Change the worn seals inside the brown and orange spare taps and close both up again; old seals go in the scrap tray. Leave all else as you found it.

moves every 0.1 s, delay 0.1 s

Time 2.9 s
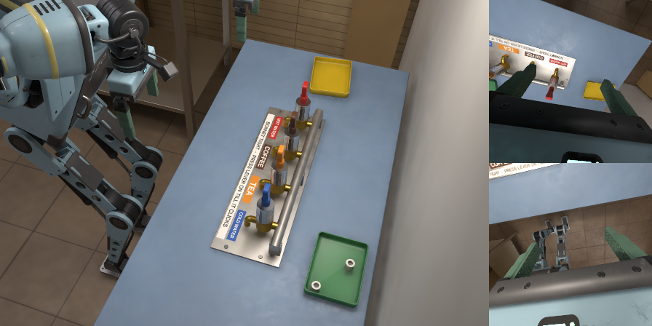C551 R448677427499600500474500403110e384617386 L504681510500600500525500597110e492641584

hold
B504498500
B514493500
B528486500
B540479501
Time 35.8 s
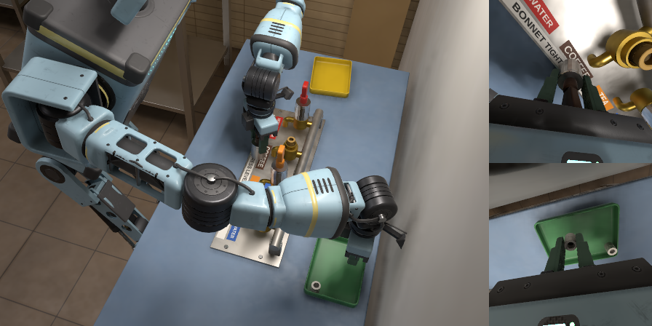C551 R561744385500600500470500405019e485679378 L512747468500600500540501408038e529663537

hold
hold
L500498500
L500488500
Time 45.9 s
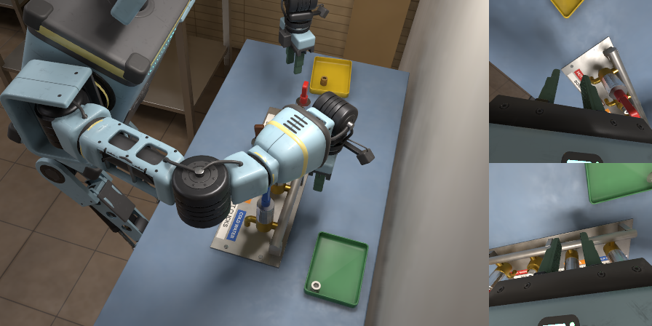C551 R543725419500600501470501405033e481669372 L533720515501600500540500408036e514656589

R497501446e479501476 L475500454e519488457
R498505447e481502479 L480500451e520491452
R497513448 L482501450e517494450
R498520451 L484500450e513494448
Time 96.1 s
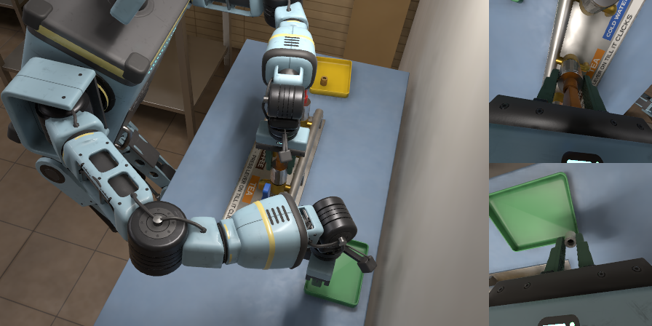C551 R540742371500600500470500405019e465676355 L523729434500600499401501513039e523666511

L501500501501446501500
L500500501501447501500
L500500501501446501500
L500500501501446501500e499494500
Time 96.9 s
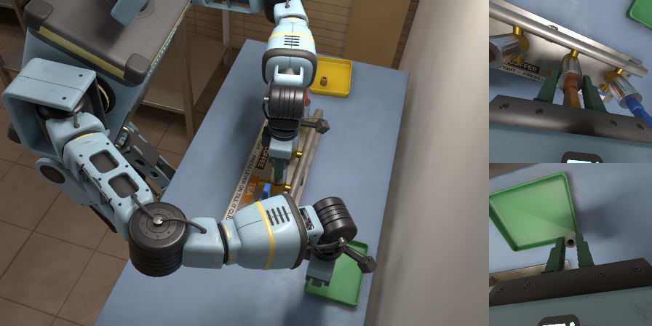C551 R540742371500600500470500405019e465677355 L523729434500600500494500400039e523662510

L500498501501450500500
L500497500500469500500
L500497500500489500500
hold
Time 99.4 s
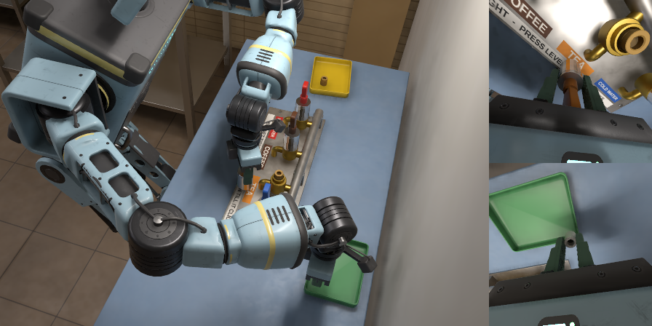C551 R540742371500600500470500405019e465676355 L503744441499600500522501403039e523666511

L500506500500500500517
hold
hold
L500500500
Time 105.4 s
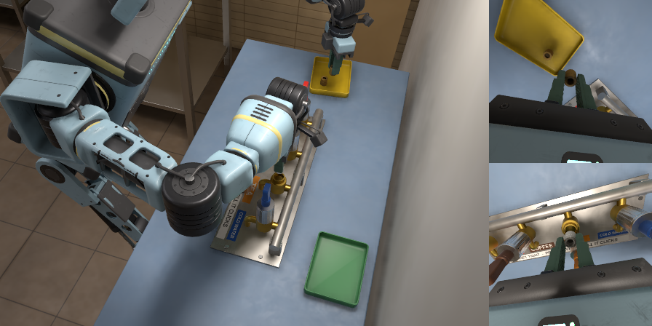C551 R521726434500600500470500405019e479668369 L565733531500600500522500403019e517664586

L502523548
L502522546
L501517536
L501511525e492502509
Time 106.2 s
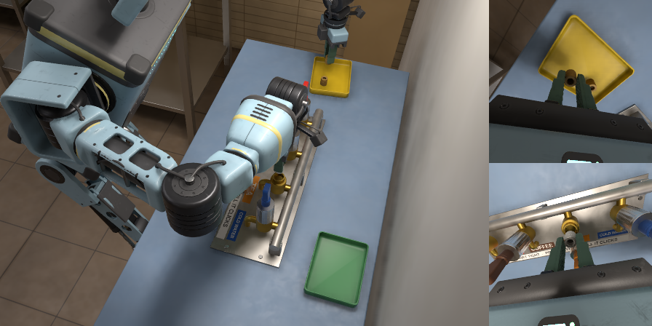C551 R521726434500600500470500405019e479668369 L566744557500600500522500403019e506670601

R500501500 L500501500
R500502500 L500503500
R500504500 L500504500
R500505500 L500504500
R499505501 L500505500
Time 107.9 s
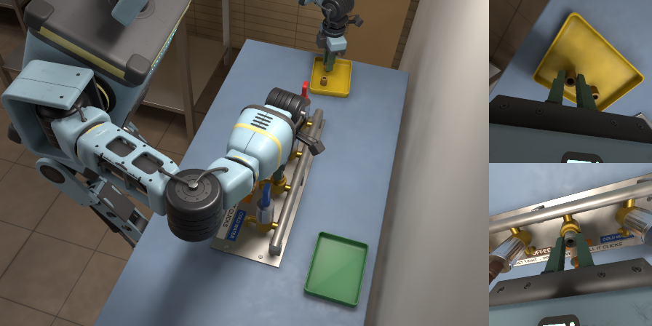C551 R520733435500600500470500405019e479672369 L566752557500600500522500403019e507673599

R500503500
L500501500
hold
L500500500
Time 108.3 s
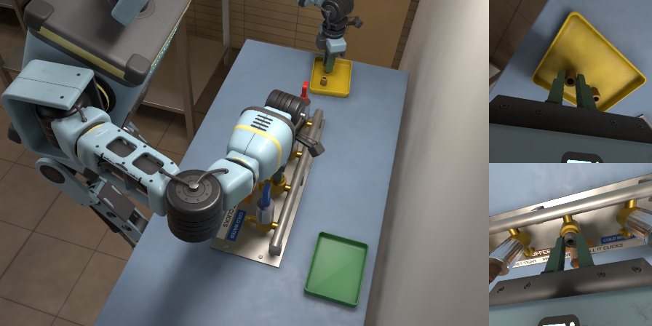C551 R520734435500600500470500405019e479673369 L566753557500600500522500403019e508673599

R500501500500500500514 L500500500500500500517
hold
R500500500
hold
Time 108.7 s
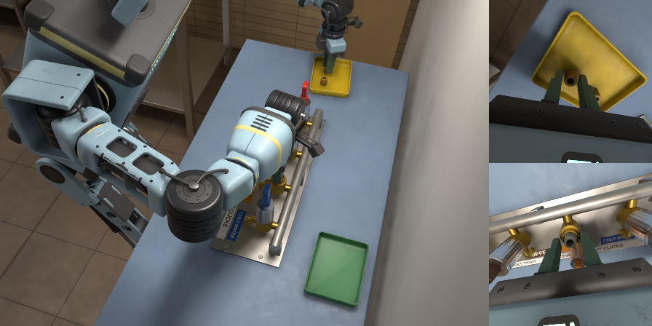C551 R520735435500600500470500405033e479673369 L566753556500600500522500403033e508673599

R500498500 L500498500
R500494500 L500493500
R500488500e500490501 L500486500
R500480500 L500478500
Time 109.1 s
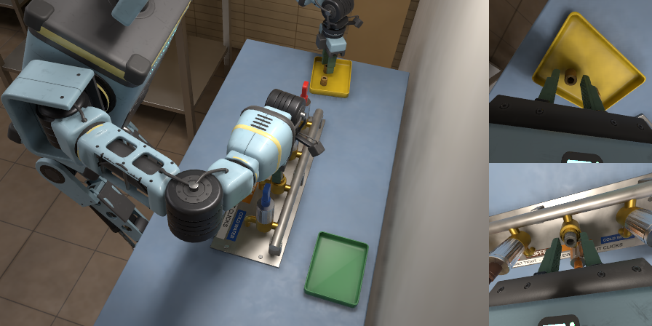C551 R520733435500600500470500405033e479673369 L566752557500600500522500403036e507673600

R502475498 L498472498
R510480486 L488474487
R520485473 L479477476
R524489463 L474479469
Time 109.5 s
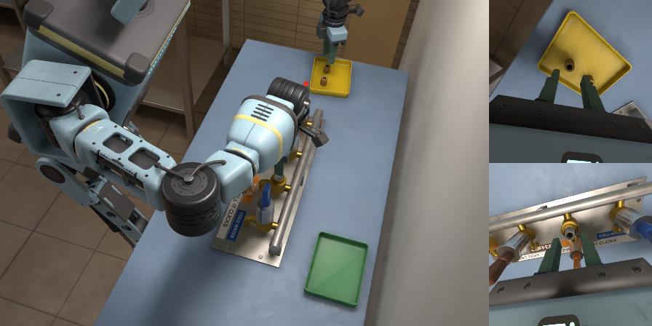C551 R522724432500600500470500405033e478668368 L564741554501600500523500403036e506669601

R522489459 L472478466e503489496
R513487456 L470477465500500501500
R502486454500500500500 L470477466
R490487453e474493476 L470477465
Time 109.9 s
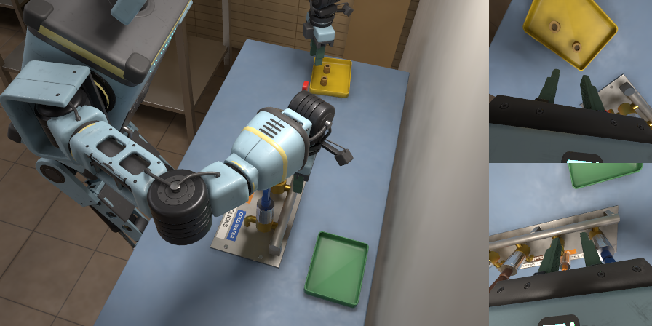C551 R531719415500600501470500405033e473666363 L552731540501600500523500403036e506665600

R482488455e469494474 L470478465
R478489456e467497475 L470481464
R478488457e466498477 L469487463
R478488457e466496480 L470492462
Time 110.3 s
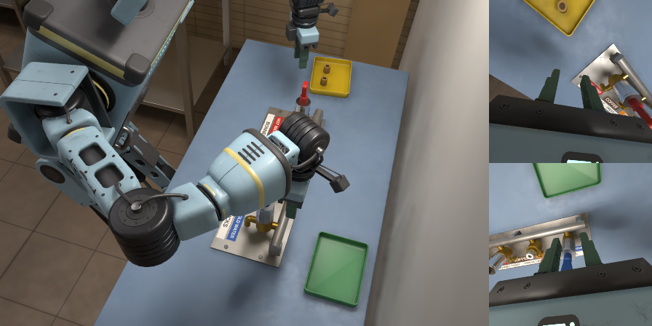C551 R524714395500600501470501405033e460664352 L539722524501600500523500403036e510660595

R477489457 L470497460
R478489457 L474499457
R478491459 L478501455500500501520e521491456
R483491466 L482500453e519489453
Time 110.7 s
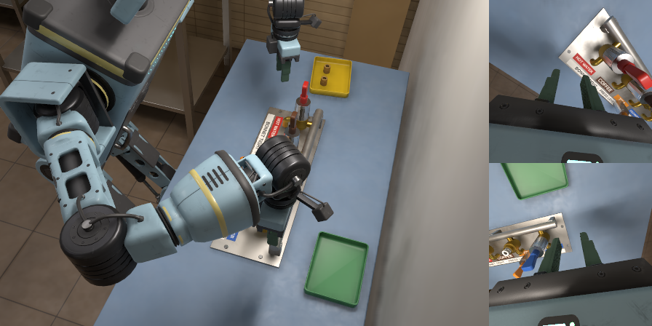C551 R516709378500600501470501405033e445664344 L527719509501600500523500403036e518656582

R488493476 L484500452
R493496488 L485500452
L485500452
R500501500 L485500452
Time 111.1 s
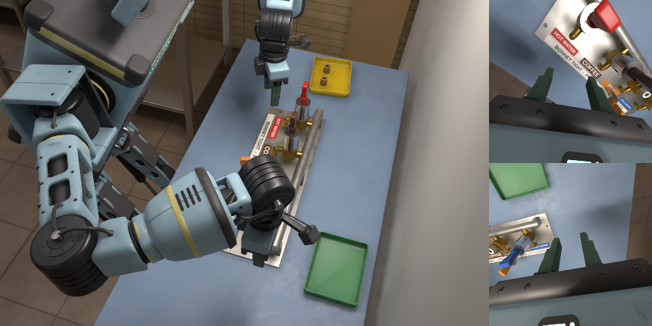C551 R509705365500600501470501405033e436664341 L518719485500600500523500403056e525653560

L485500451
L485500451
L485500451e496497449
L485500452
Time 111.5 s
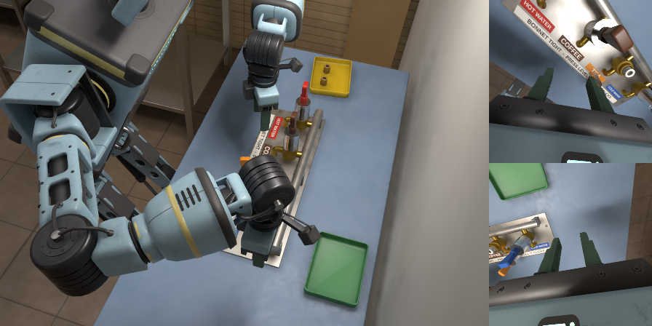C551 R509706365500600500470500405033e436664341 L512719463500600500523500403056e527653537

L485500455
L485500464
L488500475
L493500487
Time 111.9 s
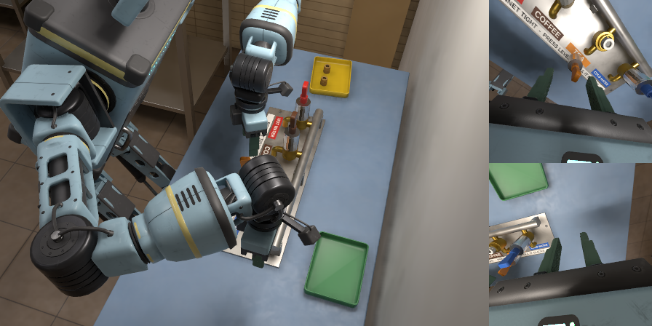C551 R509706365500600500470500405033e436665341 L505719444500600500523500403056e523653517

hold
hold
hold
L501513500
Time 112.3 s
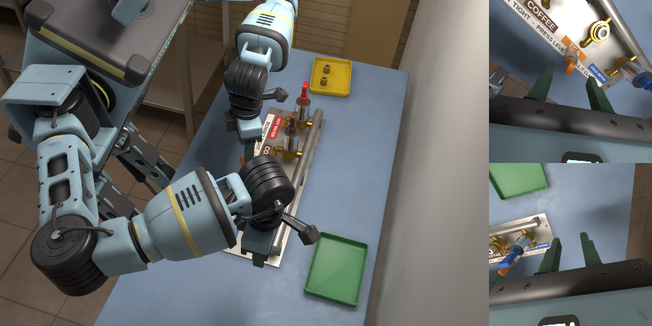C551 R509705365500600500470500405033e436665341 L503720441500600500523500403056e522653514

L501528500
L500541501
L500547501
L500543500
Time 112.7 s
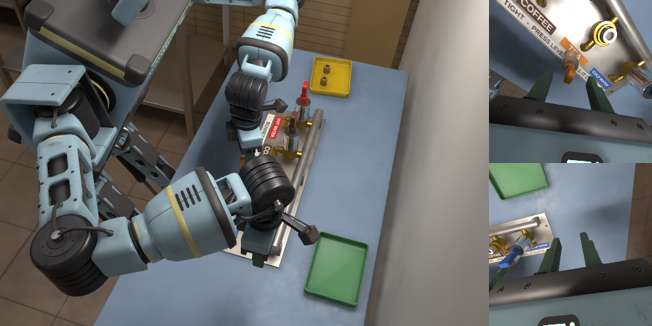C551 R509706365500600500470500405033e436665341 L503730441500600500523500403056e523659513

L500534500
L500522500
L500511500500500500500
L500504500
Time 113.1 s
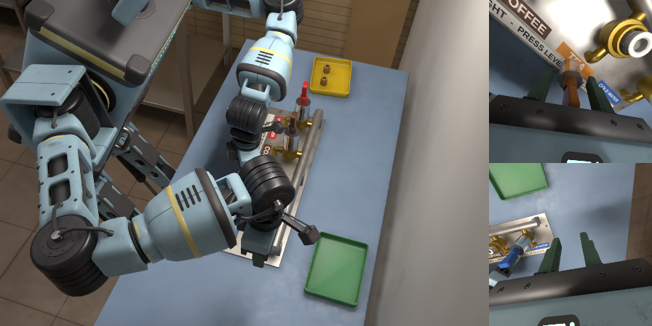C551 R509706365500600500470500405033e436665341 L503745441500600500523500403056e524668511

hold
hold
L500500500500500500473
hold
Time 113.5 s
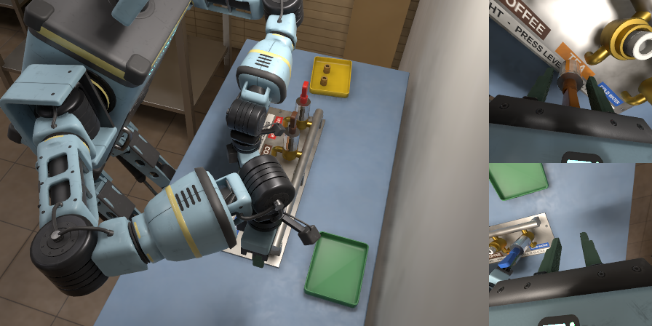C551 R509706365500600500470500405033e436665341 L503747441500600500523500403056e523668511

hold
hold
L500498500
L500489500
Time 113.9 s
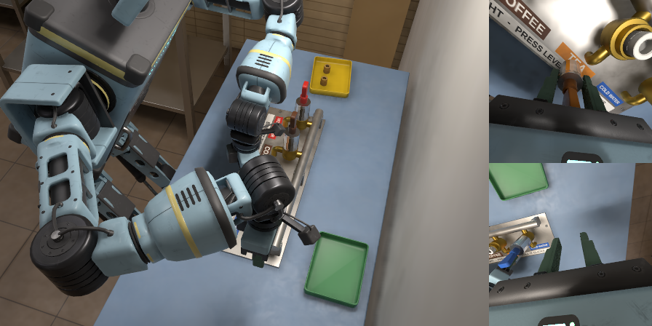C551 R509706365500600500470500405033e436665341 L503747441500600500523500403039e523668511

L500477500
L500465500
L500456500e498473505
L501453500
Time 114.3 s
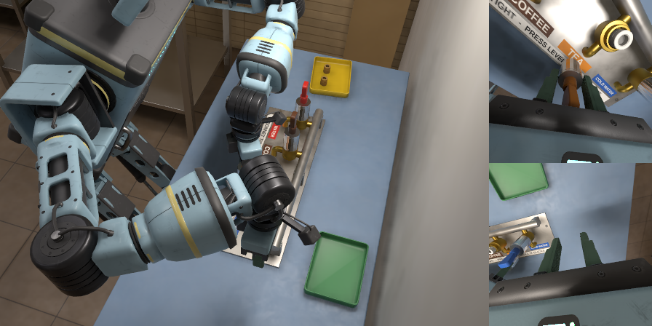C551 R509706365500600500470500405033e436665341 L503735441500600500523500403040e524663512

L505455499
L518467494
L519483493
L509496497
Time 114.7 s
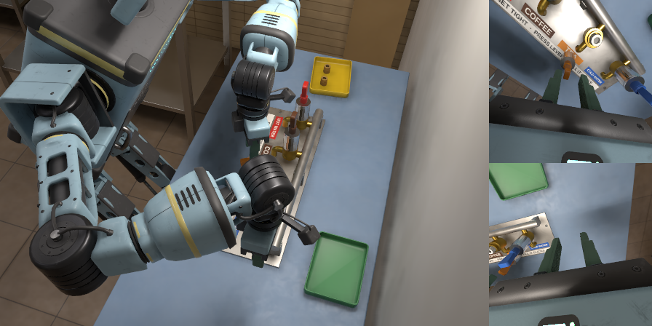C551 R509706365500600500470500405033e436664341 L508718439500600500523500403029e522653514

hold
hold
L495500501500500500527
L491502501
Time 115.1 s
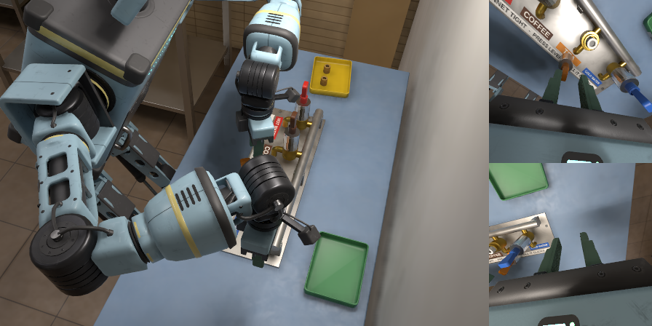C551 R509706365500600500470500405033e436664341 L509718439500600500523500403029e522653514

L487507502
L486515503
L491528502
L497539500
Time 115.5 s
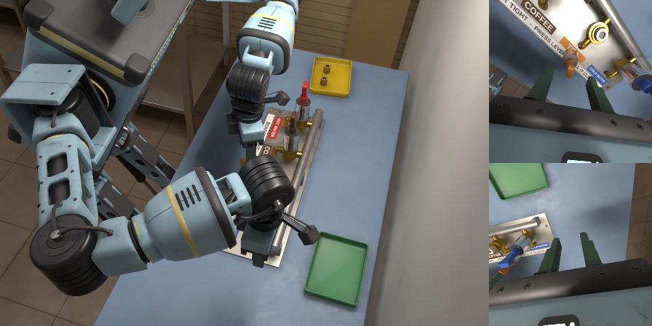C551 R509705365500600500470500405033e436664341 L503723440500600500523500403056e522654513

L500543500
L500541500
L499533500
L500524500
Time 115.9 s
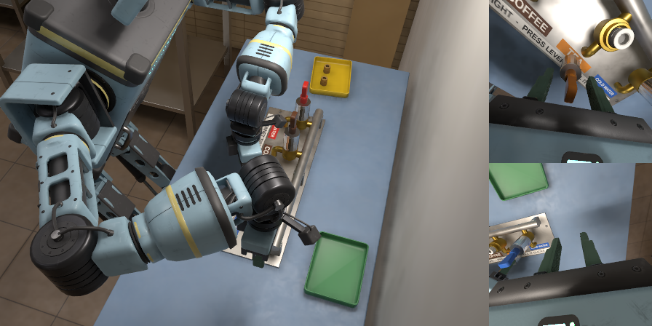C551 R509706365500600500470500405033e436664341 L503741440500600500522500403056e523664511

L501515500
L500509500
hold
hold
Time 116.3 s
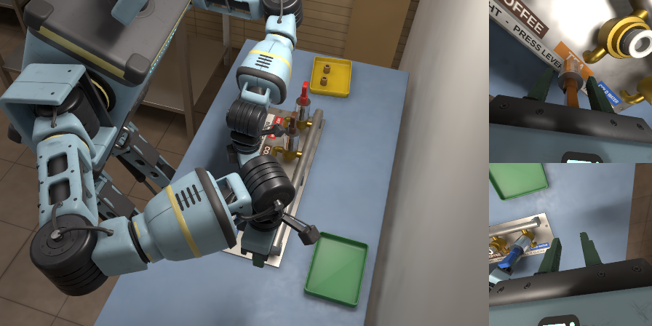C551 R509706365500600500470500405033e436664341 L503747440500600500522500403056e523668510

L500500500500500500473
hold
hold
hold
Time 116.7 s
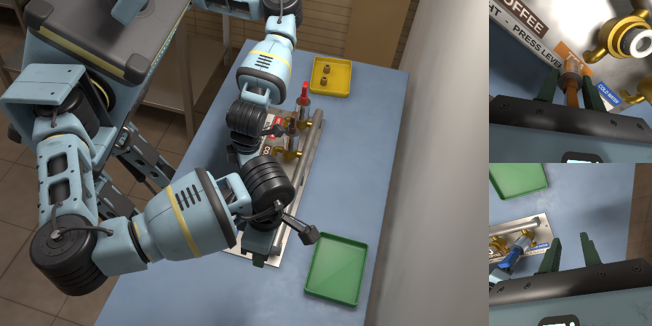C551 R509706365500600500470500405033e436664341 L503747440500600500522500403039e523668510

L500498500
L500489500500501500500
L500477500500502500500
L500465500500503500500
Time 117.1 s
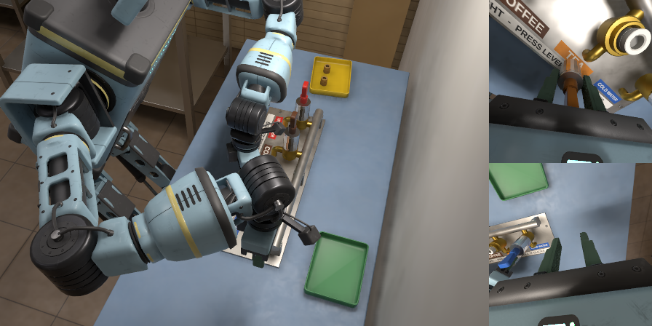C551 R509706365500600500470500405033e436664341 L503744440500600500521500402039e523667510

L501456500500505500500
L501453500500506500500
L504455499500507500500
L517466495500507500500
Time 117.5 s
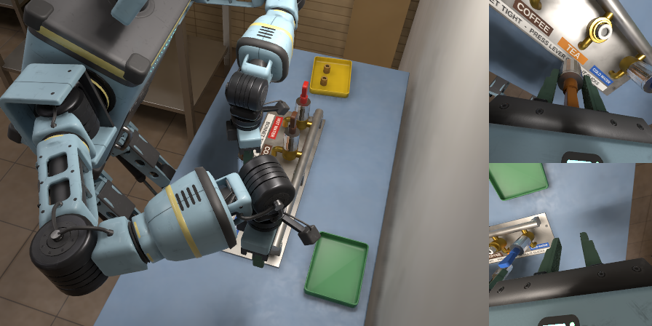C551 R509706365500600500470500405033e436664341 L503725440500600500514500401039e523658513

L532478490500507500500
L540491488500506500500
L540502488500505500500
L528511492500504499500
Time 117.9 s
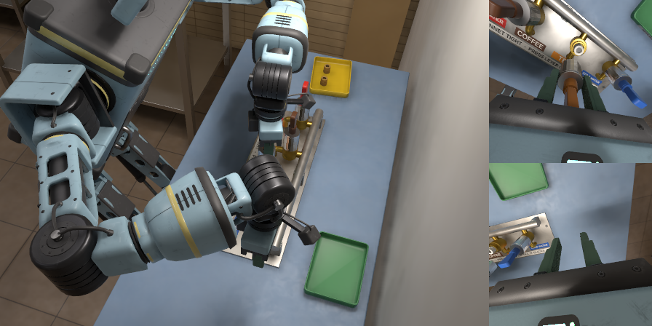C551 R509706365500600500470500405033e436664341 L517717436499600500504500400039e522655512

L514516496500503499500
L505512499
hold
hold
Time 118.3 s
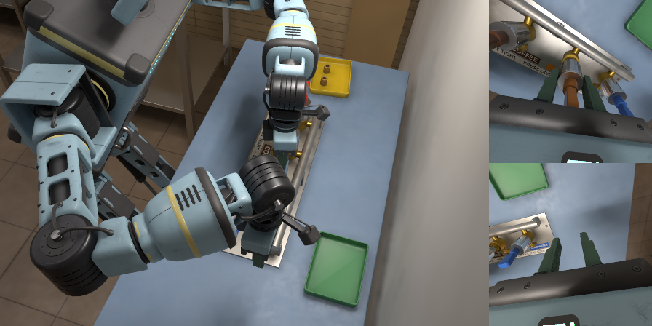C551 R509706365500600500470500405033e436664341 L523722434500600501500501400039e522660510

hold
L500501499
L500503499e499498498
L499505500
L499505500
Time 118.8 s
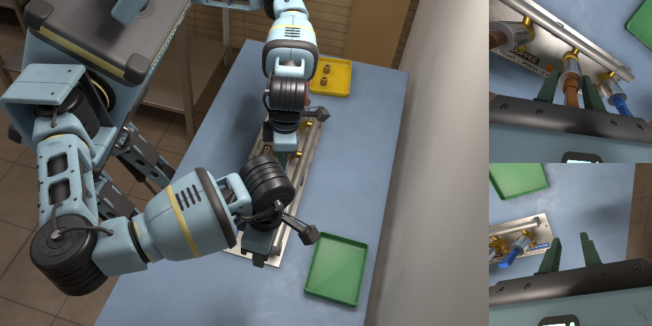C551 R509706365500600500470500405033e436664341 L523723434500600500500500400039e522659510

L500505500
L500505500
L500505500
L500504500
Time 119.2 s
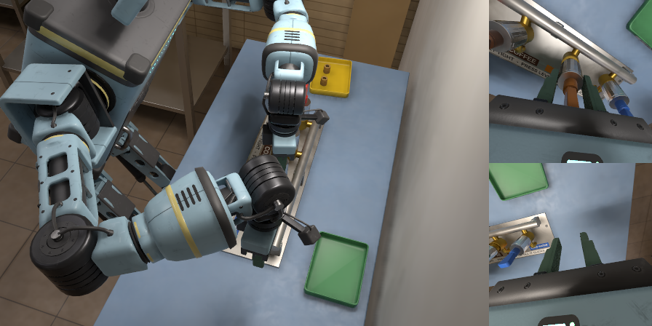C551 R509706365500600500470500405033e436664341 L523725434500600500500500400039e522660510

L500504500
L500505500
L500505500
L500505500
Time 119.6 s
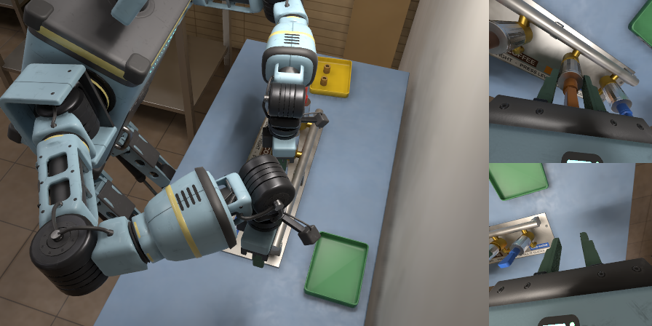C551 R509706365500600500470500405033e436664341 L523727434500600501500501400039e522661510

hold
L500501500
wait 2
L500501500499522500500
L500501499499545500500
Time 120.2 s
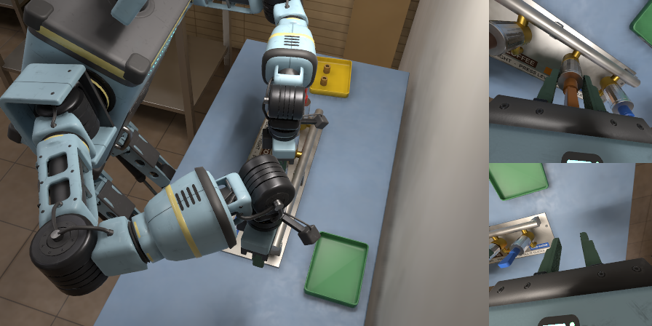C551 R509705365500600500470500405033e436664341 L523728434500600501500501400039e522662510

L500501499499553500500
L500501499499553500500
L500501499499554500500
L500501500499554500500
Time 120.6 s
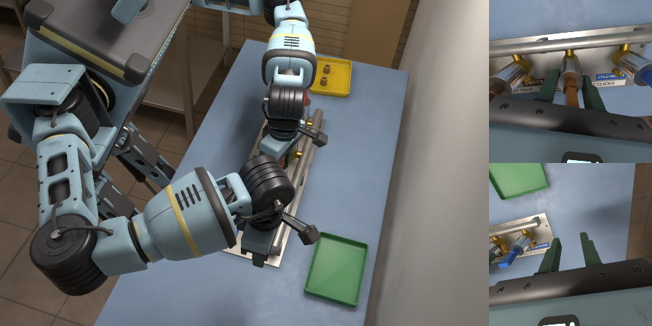C551 R509706365500600500470500405033e436664341 L523729434500600501433501426039e523664510

L500501500499553500500
L500500499499553501500
L500500499499554501500
L500500499499553500500e500500499
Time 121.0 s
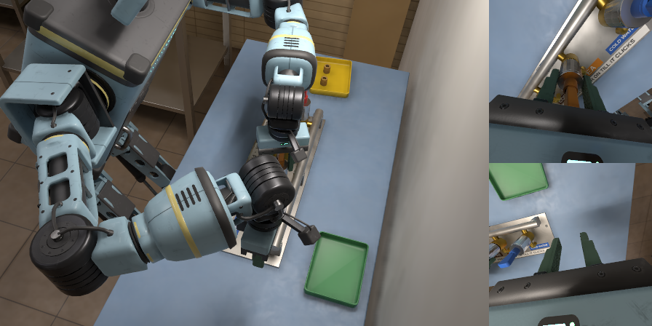C551 R509706365500600500470500405033e436664341 L523729434501600500400501498039e523666510

L500500500500553500500
L500500500500553500500
L500500500500553500500
L500500499500554500500
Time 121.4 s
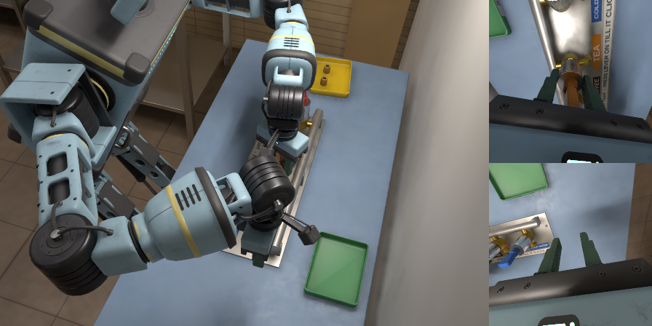C551 R509706365500600500470500405033e436664341 L523729434501600500430500571039e523667511

R500500500 L500500499500553500500
L500500499500553500500
L500500499500554500500
L500500499499553500500
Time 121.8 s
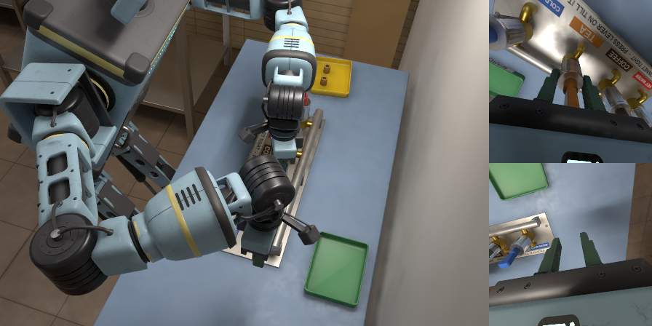C551 R509706365500600500470500405033e436664341 L523729434500600500503500600039e523668511

L500500499499553500500
L500500499500554500500
L500500499499554500500
L500501499499548500510
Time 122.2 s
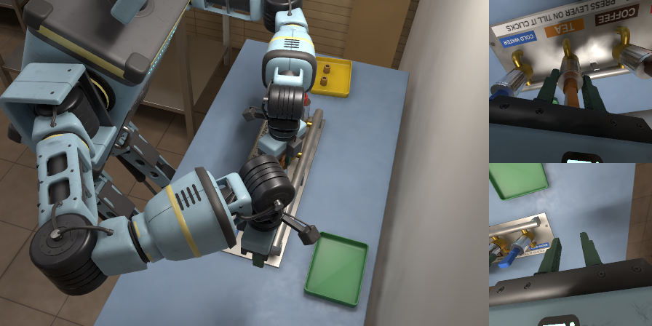C551 R509706365500600500470500405033e436664341 L523729434500600500568499573039e523670511

L500501499500523500509
L500500499500494500500
L500500500500468500500e500496500
L500500500500452500500
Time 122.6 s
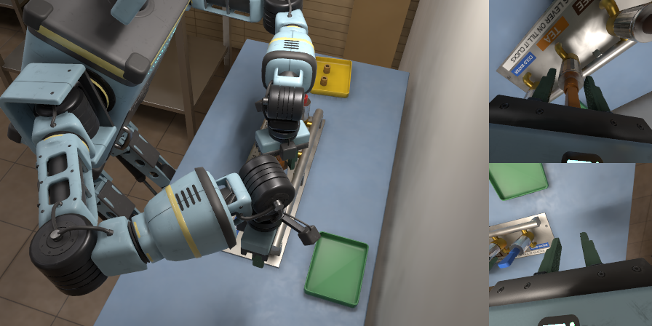C551 R509706365500600500470500405033e436664341 L523729434500600500595499532048e523670510

L500500500500447500500
L500500500500445501500
L500500501500445501500
L500500501500445500500
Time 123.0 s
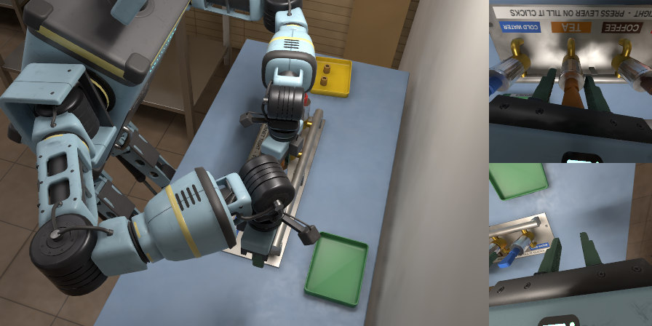C551 R509706365500600500470500405033e436664341 L523729434500600500541500591048e523669510

L500500500500446500500
L500500500500446500500e500495499
L500500500500446500500
L500500500500446500500
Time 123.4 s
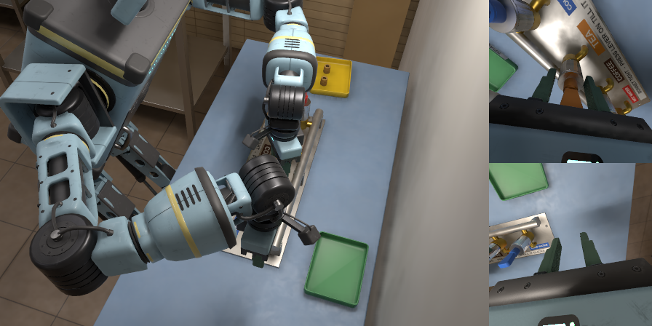C551 R509706365500600500470500405033e436664341 L523729434500600500460500592048e523668511

L500500500500445500500
L500500500500445500500
L500500500500445500500
L500500500500446500500
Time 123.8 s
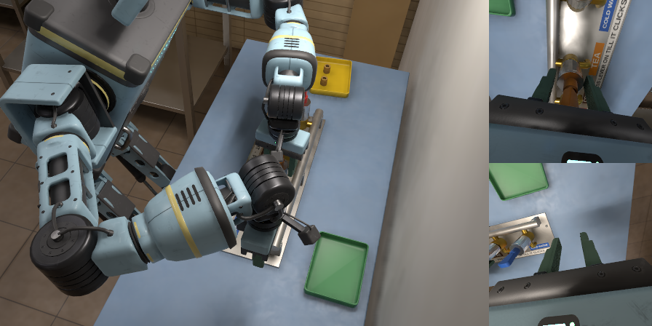C551 R509706365500600500470500405033e436664341 L523729434500600500405500532048e523667511

L500500500500446500500
L500500500500445501500e499494498
L500500500500445501500
L500500500501445500500
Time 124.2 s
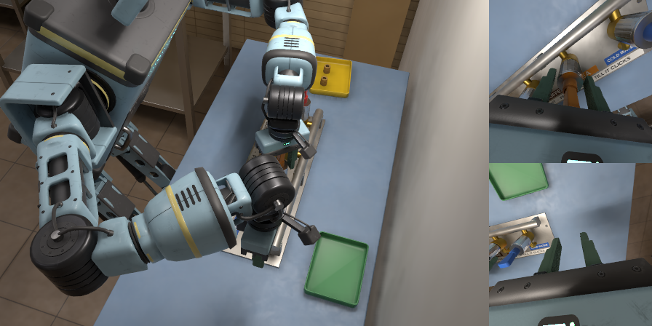C551 R509706365500600500470500405033e436664341 L523729434500600500413500451048e523665510

L500501500501446500500
L500500500500446500500
L500500500500445500500
L500500500501445500500
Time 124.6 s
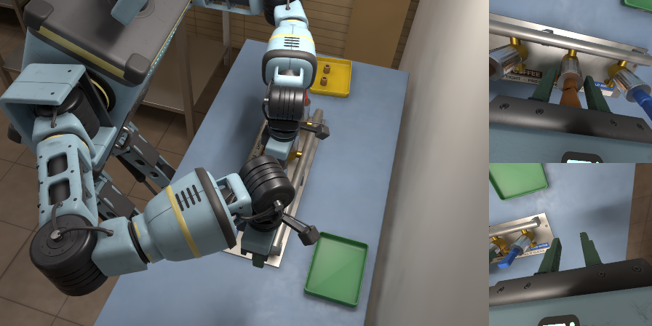C551 R509706365500600500470500405033e436664341 L523729434500600500477500403048e523664510

L500500500501446500500
L500500500500450500500
L500500500500468500500
hold
